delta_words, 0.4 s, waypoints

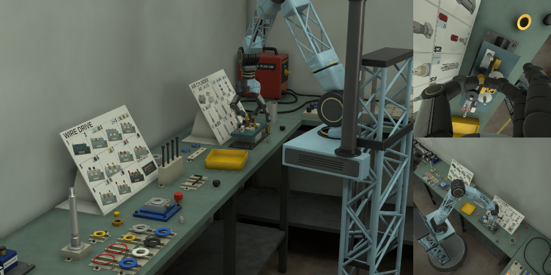R 181 702 2716, -1 100 1, 100 1 -5, 9, tips 0 -19 159, 30 96 176, 0 14 161, -30 95 176. Base. Camera 809, 0 28 96, 100 1 0

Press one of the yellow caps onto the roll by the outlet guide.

R down 4 away 1 close 9t500511494i500500500m500480488r500500500
